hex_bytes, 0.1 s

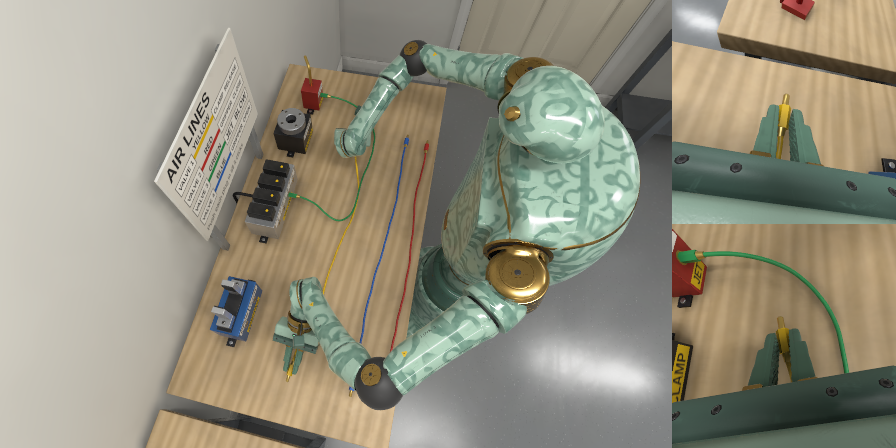R 22 1095 825, 6 71 70, 100 -1 -8, 13. L -152 1073 89, -24 64 -73, -96 -2 29, 13. Base. Camera 1147, -3 91 41, 100 4 0

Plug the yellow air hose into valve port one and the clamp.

83A7DA7BD8997FF763FFF80285572774A7F2894FFF800800800
